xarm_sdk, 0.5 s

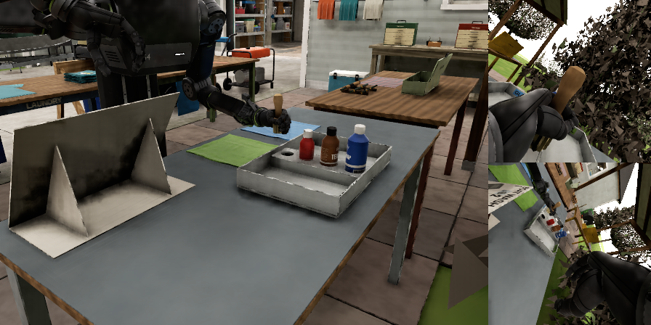R 436 -297 1170, 48 -2 -88, 19 98 8, 40, tips 12 13 104, 18 66 105, 3 66 105, -11 66 102, -23 68 92. L 389 204 956, 67 -74 -9, -73 -64 -24, 0, tips 12 -43 100, 19 -40 102, 4 -45 103, -10 -43 101, -24 -47 91. Base. Camera 1071 -619 1260, -66 66 -37, 71 71 0
right.set_servo_cartesian([436.3, -297.3, 1169.7, 174.7, 28.1, 166.7])
right.set_gripper_position(423)
right.move_thumb(12.3, 13.0, 104.2)
right.move_index(18.1, 65.7, 105.0)
right.move_middle(3.4, 65.7, 105.3)
right.move_ring(-10.8, 66.1, 102.4)
right.move_little(-23.5, 67.7, 91.5)
left.set_servo_cartesian([389.3, 204.1, 956.1, -110.8, -75.0, -117.4])
left.set_gripper_position(0)
left.move_thumb(12.4, -43.1, 100.0)
left.move_index(18.8, -39.5, 102.3)
left.move_middle(3.5, -44.7, 103.4)
left.move_ring(-10.1, -43.1, 101.1)
left.move_little(-24.1, -47.4, 91.2)
base.move(0.0, 0.0, 0.0)

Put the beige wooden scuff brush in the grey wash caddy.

right.set_servo_cartesian([436.4, -297.4, 1169.6, 174.7, 28.1, 166.7])
right.set_gripper_position(426)
right.move_thumb(12.5, 12.7, 104.2)
right.move_index(18.1, 65.9, 105.0)
right.move_middle(3.4, 65.3, 105.2)
right.move_ring(-10.8, 66.3, 102.4)
right.move_little(-23.4, 67.9, 91.5)
left.set_servo_cartesian([406.7, 224.1, 923.0, -113.9, -77.5, -112.5])
left.move_thumb(20.9, -55.8, 93.2)
left.move_index(16.1, -30.5, 97.5)
left.move_middle(3.4, -41.3, 101.6)
left.move_ring(-10.1, -42.0, 100.3)
left.move_little(-23.1, -45.4, 90.8)
